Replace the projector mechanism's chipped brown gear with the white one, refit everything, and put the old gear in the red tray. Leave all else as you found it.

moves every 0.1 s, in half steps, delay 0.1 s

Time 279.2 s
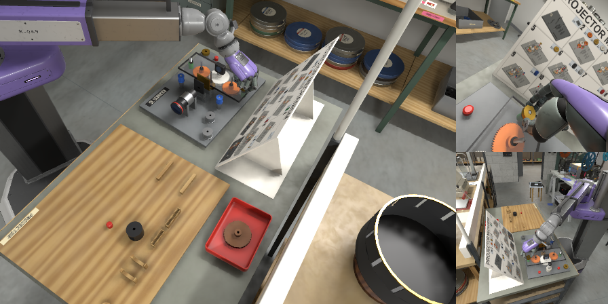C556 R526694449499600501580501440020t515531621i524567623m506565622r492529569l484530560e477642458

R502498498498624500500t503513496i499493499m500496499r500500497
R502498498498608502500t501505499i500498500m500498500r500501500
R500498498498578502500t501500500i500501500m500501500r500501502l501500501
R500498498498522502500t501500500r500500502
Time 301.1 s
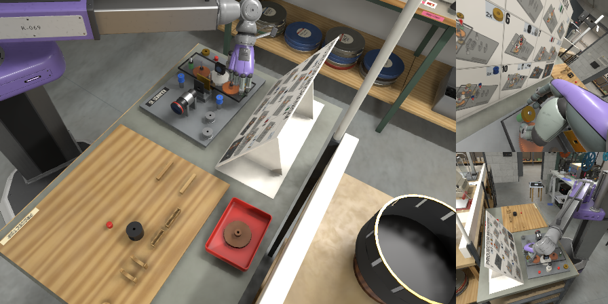C556 R526695449500600500493500400040t515520622i524575623m506575623r491531578l482532568e500643471

R498498500502412500500l500500502
R498498500502392498500
R498498498500380498500
R498498498500376498500
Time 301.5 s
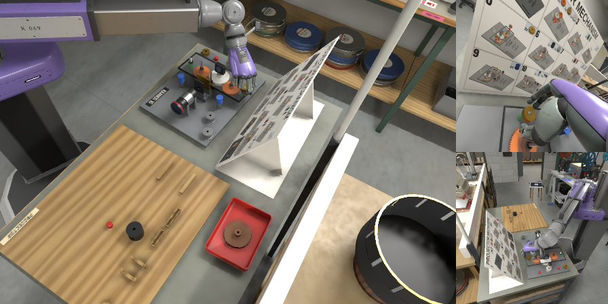C556 R526695449499600500551501414041t515520622i524575623m506575623r491531579l482532570e487643467

R498498498502378498500
R498498498502378498500
R496498498502378498500
R498496496502378498500
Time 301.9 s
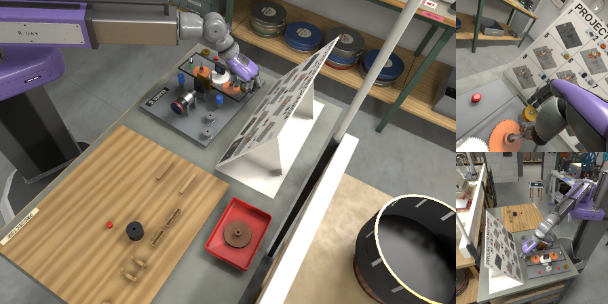C556 R526695449498600499598502479040t516521622i524575623m506575623r491531579l482532570e474643451

R500496498504378498500
R500496498504376498500t500502500i500498500m500498500
R500496498504376500500t500506500i500495500m500495500
R500496498504382500500i500495500
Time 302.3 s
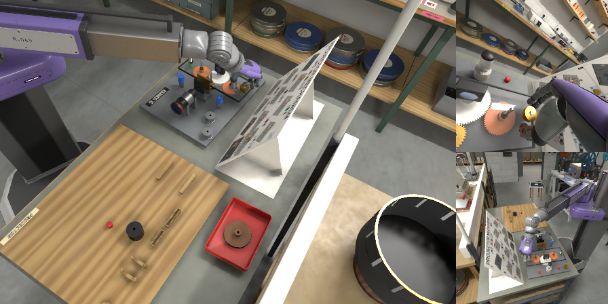C556 R526695449500600498582501557038t515521622i524574623m506574623r491531579l482532570e478643433

R500496498504396500500t500505500i500495500m500495500
R498496498504420500500t500504500i500495500m500495500
R498496498502470502500t500504499i499498500m500498500r500500499
R500498500502522502500t500511497i499495499m500496499r500499497l501500498
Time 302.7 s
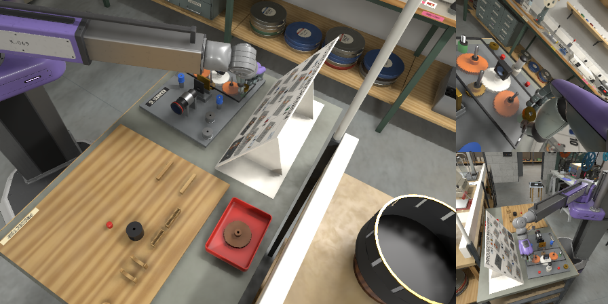C556 R526695449501600499533500594026t516527622i524567623m506568623r491531579l482532570e493643424

R498498500502564502500t501517494i499492498m500493497r500499496l502499496
R498498500500586500500t501515495i499494498r500499496
R498498500500596500500t503516494i499494498m500493497r500499496l502499496
R498498500500594498500t504512496i499496499m499494498l501500498
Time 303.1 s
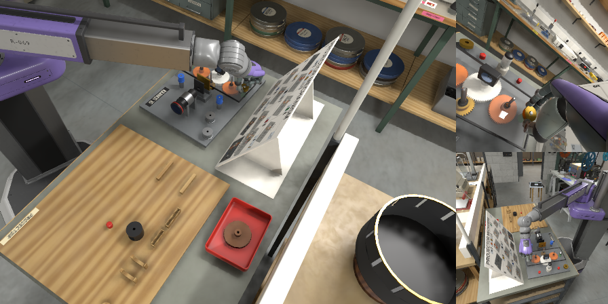C556 R526695449499600500569501572022t512530621i524565622m507568622r491530575l483531566e486643426

R500496500500582498500t503504499i499499500m500497499r500500501l500500501
R500496500500566498500t503499500i499500500m500500501
R498496502500540498500t503498500i499500500m500502500
Rt503499500i500501500
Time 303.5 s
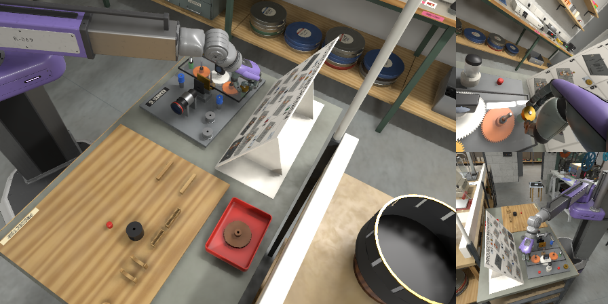C556 R526695449500600501596500529024t510528621i524566622m506567623r491530576l483531566e476643435

R498498500t503500500m500502500
Rt502498500i500503500m500503500
Rt502493500i500506500m500506500r500501501l500501502
Rt503492500m500505500
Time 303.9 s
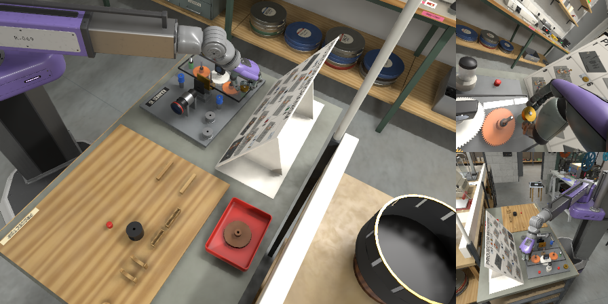C556 R526695449500600500597500525029t513526621i524569622m506570622r491530576l483531566e475643437

Rt502495500i500504500r500501501l500501503
R498488500i500502500l499501502
R496468500500498500500t500501501l499501502
R490440507500494500500i500501501l500501502
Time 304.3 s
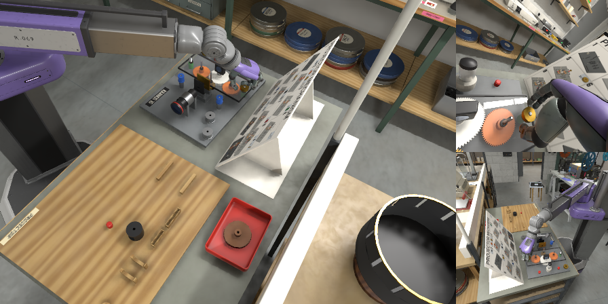C556 R526694449500600500597500525040t515519621i524574622m506574622r491531578l482532569e475642438

R483416517500488500500
R473408534500484500500
R460416553500482500500l500500501
R449434572500480500500
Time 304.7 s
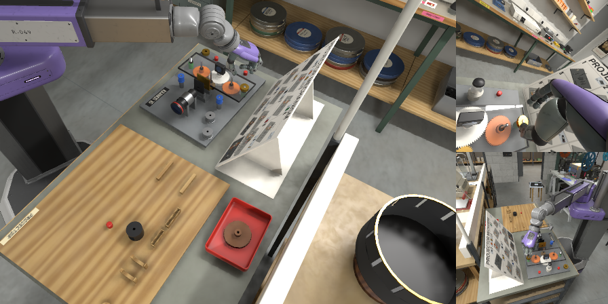C556 R523678454500600500594500533039t515520622i524575623m506575622r491531578l482532570e473631439

R442450583500478502500
R437466589500478502500
R437478591500480500500
R437494591500480500500
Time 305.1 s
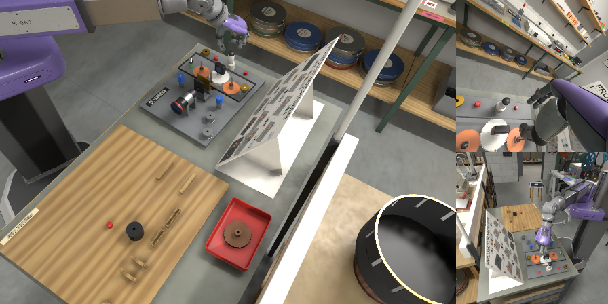C556 R512669470500600499589500546039t515520622i524575623m506575622r491531578l482532570e465622449

R441506589502480502500
R444520583502480502500
R448534576502480500500
R453552566500482500500
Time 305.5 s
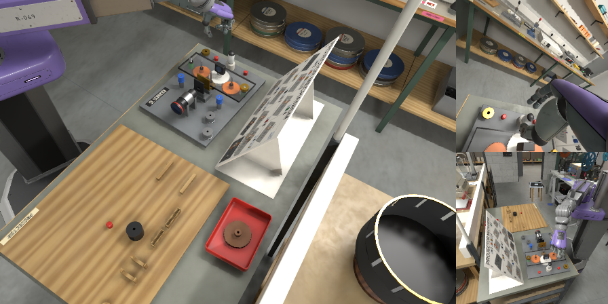C556 R501672488500600499582500557039t515520622i524575623m506575622r491531578l482532570e456623461

R460568555500484500500
R471578540502488502500
R478580526502490500500
R485570513502492500500
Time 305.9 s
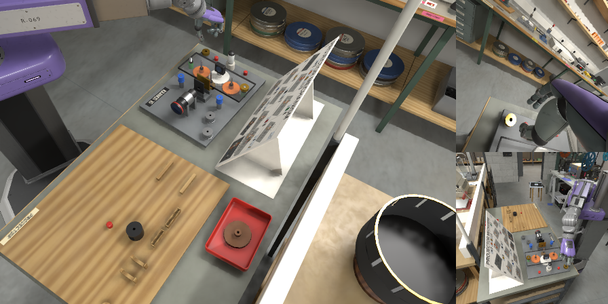C556 R494685498500600500576500565039t515520622i524575623m506575622r491531578l482532570e451633469

R492556505
R496536500500498500500
R498518498
R496506498
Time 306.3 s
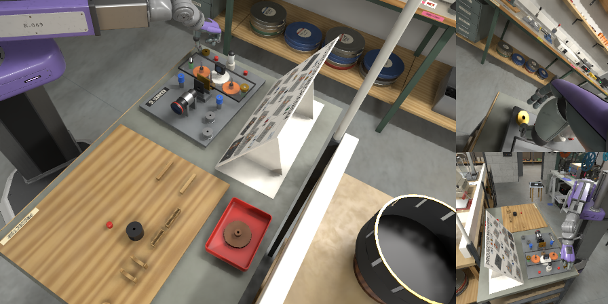C556 R492696500500600500574500568039t515520622i524575623m506575622r491531578l482532570e450643470

hold
R498498500
hold
hold
hold
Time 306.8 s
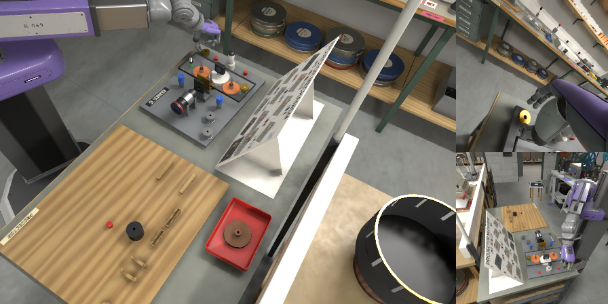C556 R492696500500600500574500568039t515520622i524575623m506575622r491531578l482532570e450644470

R500510498
R500522498t500502500i500493500m500499501
R500528496t500506500i500491500m500496501
R500524496m500495500
R498514496t500505500m500494500
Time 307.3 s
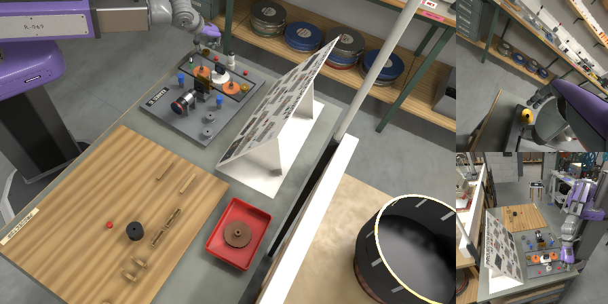C556 R492700500500600500574500568034t515523622i524569624m506573623r491531578l482532570e450647470

Rt500501499i500497499m500498499
Rt500508498i499492499m500496499r500499498l501500499
Rt500510497i499491498m500495498r500499496l501499496
R500498498t500508498i499493499m500496499r500499496l502499496
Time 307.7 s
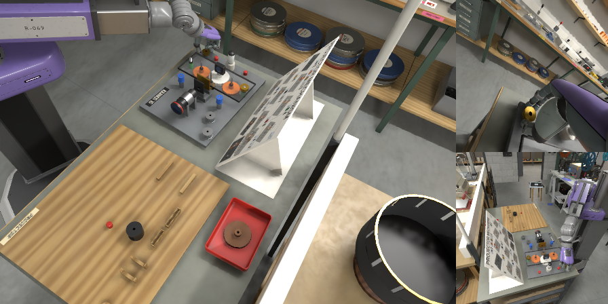C556 R492702499500600500574500568024t515528622i524565623m506568622r491531577l482532570e450649470

R500496498t501509498r500499496l502499496
R498484498t502510497i499494499r500499496l502500496
R498468498t502511497i499492498m500496499r500499496l501499496
R498458498t502508498i499494499m500497500r500499496l501499496
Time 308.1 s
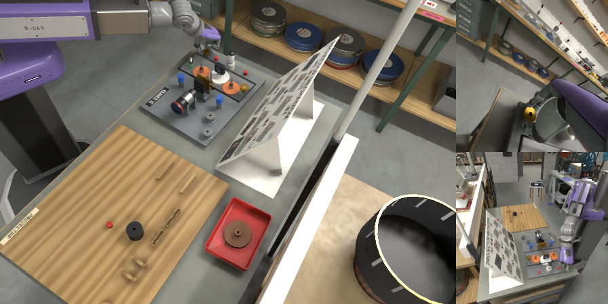C556 R492701499500600500574500568022t515528622i524563623m506566622r492530573l483531565e450648470

R498458500t502505499i499495499m500498500r500499496l500500497
R500472500t501504499m500499500r500500496
R500486500i499496499l500501501
Rr500501499l500501503
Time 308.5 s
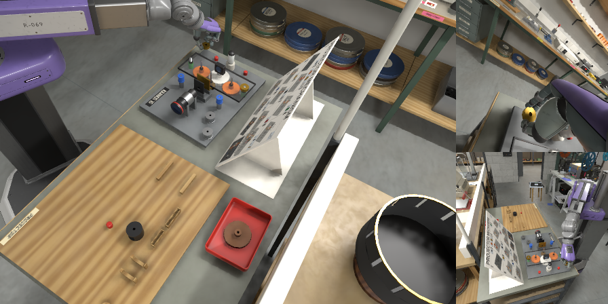C556 R492694499500600500574500568023t515527622i524563623m506566623r492529569l483531560e450642470

R498498498t501504499r500501501l500500504
Rt501503499i500497499m500500499r500501502l500500504
R498490498500496500500r500500503l500500504
R496472496500488500500t501502500r499500503l500501504
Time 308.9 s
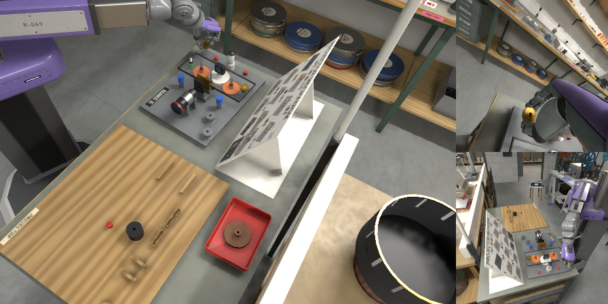C556 R492694499500600500574500568023t515527622i524563623m506566623r492530570l482531563e450642470

R491460487500478500500t501505499
R484456477500466500500t501507498i499496499m500499500r500500499l501500501
R475466464500460500500t501508498r500500497l501500499
R468480454500456500500r500499496l501500497
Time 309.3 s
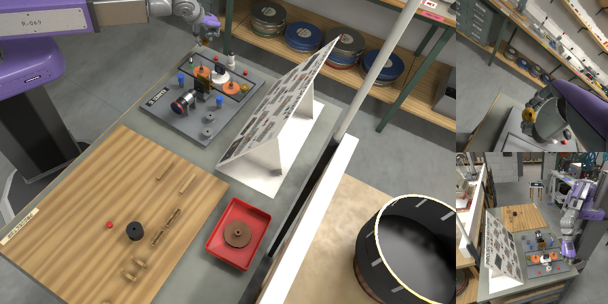C556 R491688497500600499564500577023t516527622i524563623m506566622r491530574l482531566e451637467

R464492447502456502500t501511497i499493499m500496499r500499496l501500497
R463500443500456502500t502512497i499492499m500495499r500499496l501500496
R464504445500458502500r500499496l501500496
R468508454500460502500t501509498i499494499m500497499r500499496l501500496
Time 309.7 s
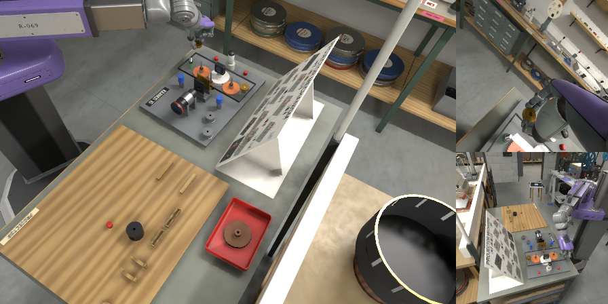C556 R484685488501600500539500592021t516528622i524563623m506566622r492529569l482531562e452635456

R477512468500468502500t501507498i499496499m500498499r500500496l501500498
R487514483500476502500t501505499i499497500m500499500r500501498l501500501
R495512492500486500500t501504499r500501500l501500503
R498506498500492500500t501504499i500498500m499500500r500501503l501500505
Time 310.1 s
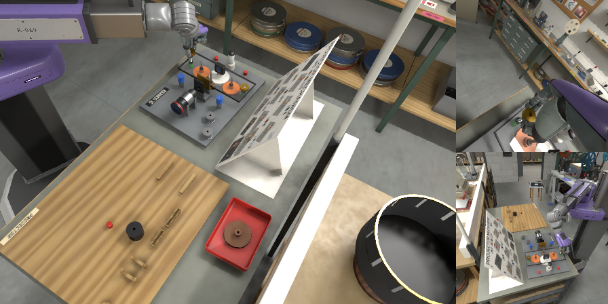C556 R480688481500600500517500598022t516527622i524563623m506566622r492529566l483531558e453637450

Rt501503500r499501504l500500505
Rr499501504l500501505
Rm501500500r499500503l500501504
Rt500503499m501501500r500500502l500501504
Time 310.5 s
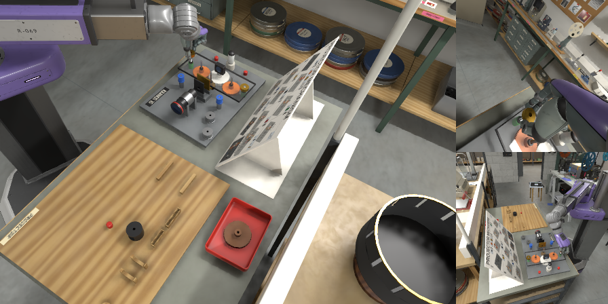C556 R480689481500600500514500599023t516526623i524563623m506566622r492530571l483531563e454638449

Rr500500502
Rl500500503
Rt500502499r500500501
hold
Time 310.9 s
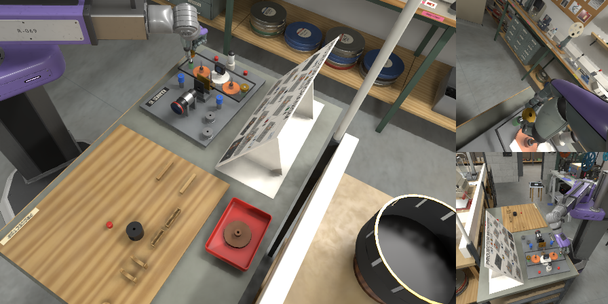C556 R480689481500600500514500599024t515526622i524563623m507567622r492530575l482531567e454638449

hold
R500502498t501504499l501501501
R502504498t501506499i499497500m500499500r500500499l501501500
R500506498t501507499r500500497l501500499
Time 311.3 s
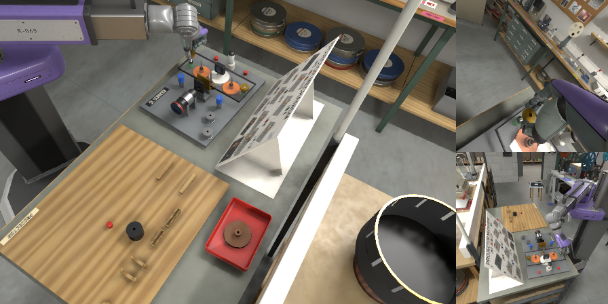C556 R480689481500600500514500599024t515526622i524563623m507567622r492530576l482531568e454638449

R498504500l501500498
R498506500t501504499r500499496
R498506498t501503499
R498508498i500498500r500500499
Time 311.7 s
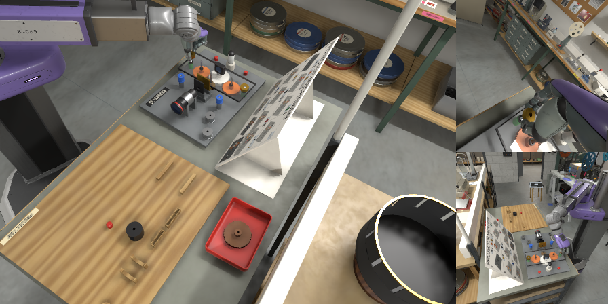C556 R480690481500600500514500599023t515527622i524563623m507567623r492530573l483531565e455639449

R498508498t501503499l500500502
Rm500501500r500500501
Rt500502499
Rr500500501l501501502
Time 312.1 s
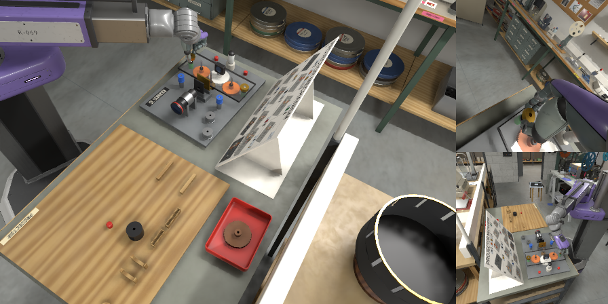C556 R480692481500600500514500599023t516526622i524563623m507567623r492530573l482531566e455641449

Rt500504500m500499500
Rt501508498i499496499m500497499r500500499l501500500
R498502498t501511497i499495499m500496499r500499496l501500497
R498508498t501507498i499496499m500498499l501499496
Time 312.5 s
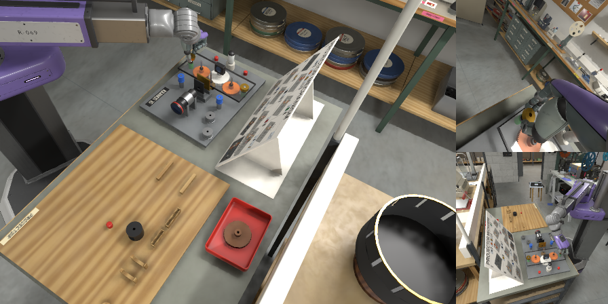C556 R480692481500600500514500599022t516527622i524563623m507566622r492530575l483531567e454640449

R498510498r500499496
R498506498t500504499i499497499m500499500r500500497
Rt500506498i499496499
Rt500509498i499495499m500498500r500500497l501500499
Rt500511497i499494499m499497499r500499496l501500498
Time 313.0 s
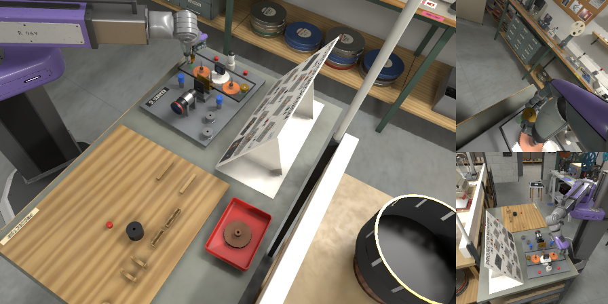C556 R480694481500600500514500599022t516528622i524563623m507566622r492529570l483531562e454642449

R500500498500504500500t501513497i499492499m499496499r500499496l501500497
R500498498500526500500t500511497r499499496
R500498496500554500500t500509498i499494499m500497499r499500496l500500498
R500498496500584500500t500506498i499495499m500498499
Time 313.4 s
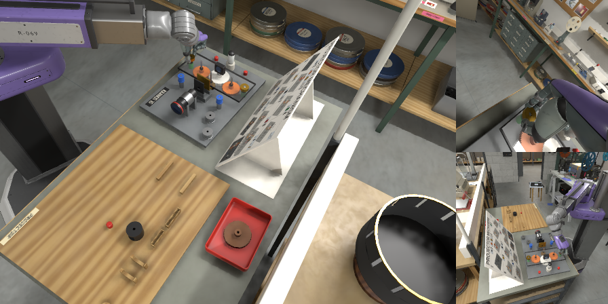C556 R480693481500600500524500597021t516528622i525563623m506566623r492528567l483530559e453642449

R500500496498606500500t500505499i499496499m500499499r500501499l501501501
R500500496498616500500t500503499i499497499r500501501l501501503
R500498496500618498500t500502500m500499500r500501503l501501505
R500498496500616496500r499501504l500500505
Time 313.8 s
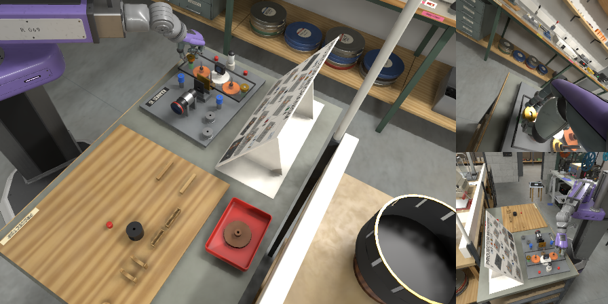C556 R480694481498600500581501559022t515528622i525564623m506567622r492529567l483531559e437641454

R500500498498618498500t500501500r499501504l500500505
R500500498498618498500m500499500r500501503l500500505
R498500496498620498500r500500502
R498500496496618498500i499497500r500500502l500501503
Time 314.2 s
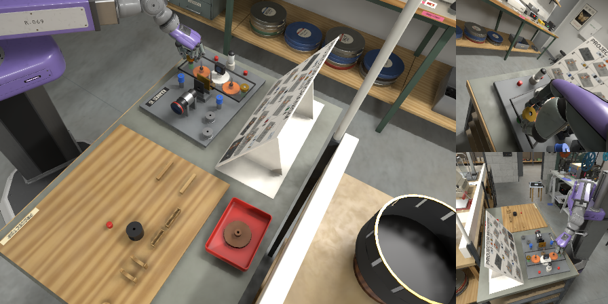C556 R480694481499600501599501484023t515527622i525563623m506568623r492530573l482531565e429641469

R498500496496620500500t500501500
R498500496498620500500r500500501l500501502
R498500498498616502500i499498500
R498498498498600502500t500501500i500499500l501500500
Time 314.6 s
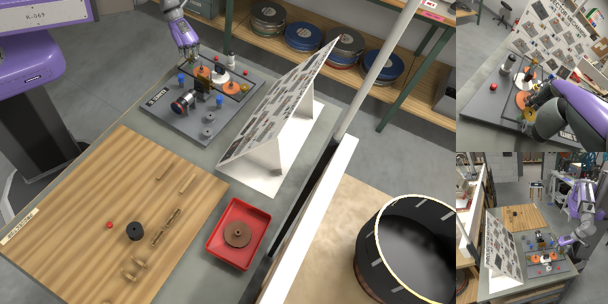C556 R480694481501600501557500418024t516527622i525564623m506567623r492530575l482532567e436642487

R498498498498576502500t499500500i500501500m500501500r500500499l500500499
R498498498498520502500t500499500
R498498498500462502500i500501500m500502500
R498498498500416500500t500499500i500501500m500502500
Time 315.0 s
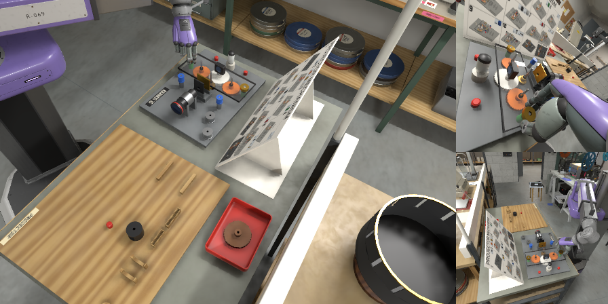C556 R480694481500600500525500403026t515526622i525565623m506568623r492530574l482532566e448642495

R498498500500390500500t500497500i500503500m500504500
R498498500500378500500t500494500i499510500m500506500r500500501l500500501
R498498500502374498500t500494499i499510499m500506500r500501502l500500502
R498498498502374498500t500497500i499506499m500503500r500501503l500501502
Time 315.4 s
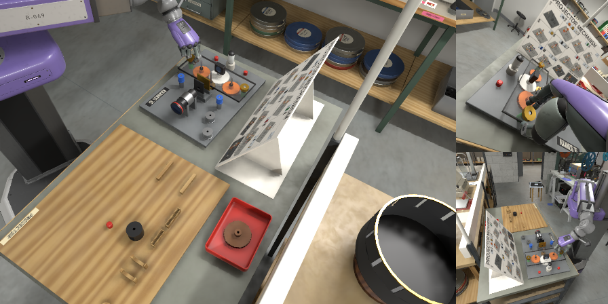C556 R480694481498600499583501444036t516522622i525572624m506574623r492530575l482532567e434641485

R500498498502376498500l501501503
R500498498502378498500
R500498498504380498500l500500502
R500496496504380498500
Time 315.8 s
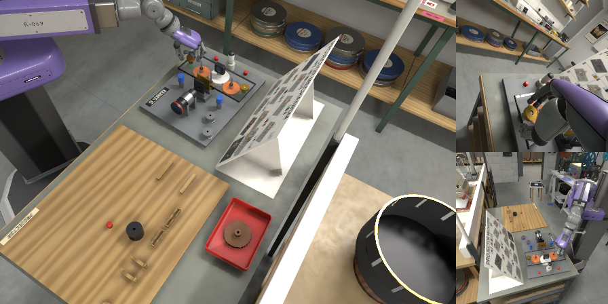C556 R479694481498600498597502523041t515520622i524576623m506576623r492531578l482532569e429641466

R502494496504378498500t500503500m500498500
R502494498504376498500t500506500i500496500m500495500
R502496498504376498500i500492500m500495500
R502498498504390500500t499505500m500495500
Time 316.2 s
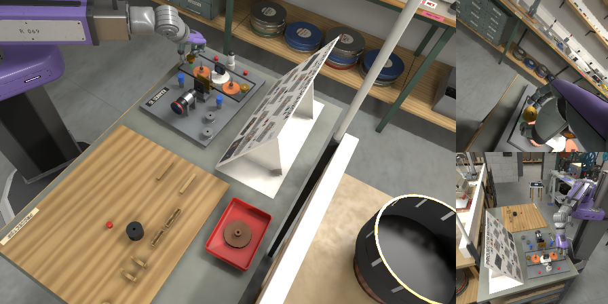C556 R479694481500600498551502586034t516524622i524573623m506572623r492531578l482532570e441641452

R502498498504416500500t499504500m500495500
R502498498502472500500t500501499i500501500m500499500
R502496498502530500500t500508498i499498500m500497499r500499498l501500499
R500496498500580500500t501516494i499494499m500494497r500499496l501499496
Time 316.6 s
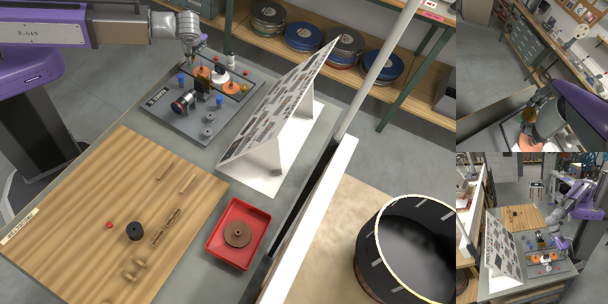C556 R480694480500600499512500599027t515526622i524569623m506568623r492531578l482532570e456642449

R498496500500608500500t502522492i499490498m500490496r500499496l502499496
R496496500500620498500r500499496l502499496
R498496500500624498500t503521493i499490498m499489497r500499496l502500496
R500496500500622496500r500499496l501499496
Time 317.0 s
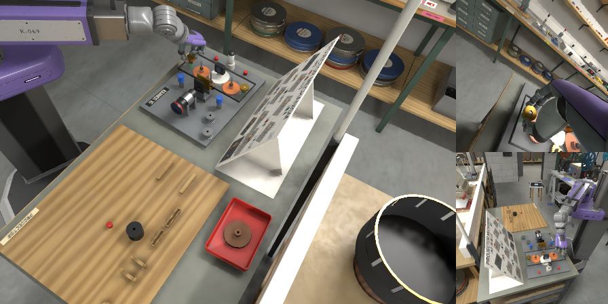C556 R480694480498600500574501568022t514530621i524566623m507567622r492530574l483531565e440642453

R500496500500620496500m499489496r500499496l501499496
R500496500498620496500t503517494i498492498m500491497r500499496l500499496
R500496500498622498500t503513496i499495499m500494498r500499496
R502496500498624498500t502509497i499496499m500495498r500499496
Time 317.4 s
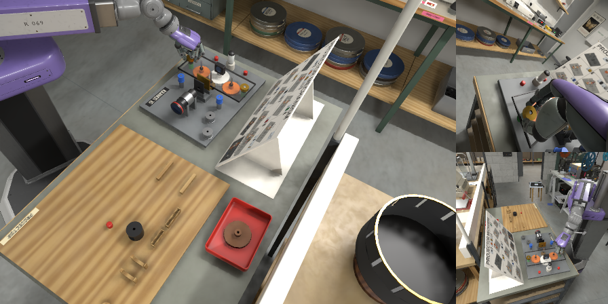C556 R479694481499600501600501493022t515530622i524566623m506567623r492529569l484530560e429642467

R502496498498622498500t502508497i499497499m500496498r500500496l500501499
R502496498496624498500t501507498l501501499
R500496500496624500500t501507498m500496499l500501499
R500496500498608500500t500503499i500499500m500499500r500499500l500500501
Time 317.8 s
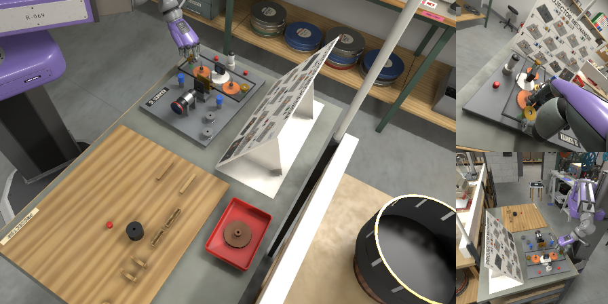C556 R480694481500600501562501422023t515528622i523566622m506567622r492529566l483531557e435642486

R500498498498588500500t500501500i501500500m500501500r500500501l500499501
R500498498498556502500t500499500i500501500
Rm500501500
Rt500499500i500501500m500501500
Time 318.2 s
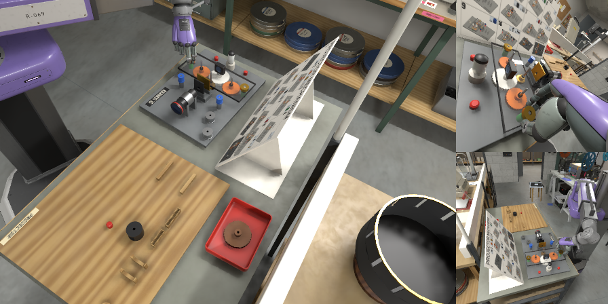C556 R480694481500600500514500401026t515527622i524568623m507568622r492528567l483530558e449642495

Rt500498500i500502500m500502500
Rt500494500i500507500m500506500r500500502l500500502
Rt500493500r500500504l500501507
Rr499500505l500501506
Ri500501500r499502506l500501505
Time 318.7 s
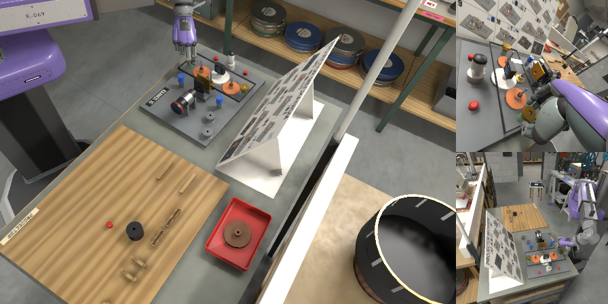C556 R480694481500600500514500401036t515522622i524574623m507574623r492528569l483530561e450642496

R500498498500490500500r499502505l499502505
R500498498500464500500r499502505
R498498498500434500500r500501503l500502504
R498498498502404500500
